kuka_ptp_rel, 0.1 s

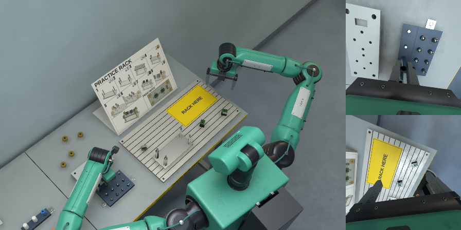R joints 116 61 -97 110 -73 100 -80, 513 -326 194, 0 0 -100, -76 -65 -1, 110. L joints 105 71 -104 124 -86 88 -28, 458 343 48, 0 0 -100, -98 -17 0, 16. Torso joints 541. Base. Camera -268 593 1616, 44 -36 -82, -59 -81 4

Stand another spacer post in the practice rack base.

L: PTP_REL {A1 0.85, A2 -0.06, A3 0.98, A4 -0.17, A5 1.27, A6 1.37, A7 -0.05}
L: GRIP(12.5)
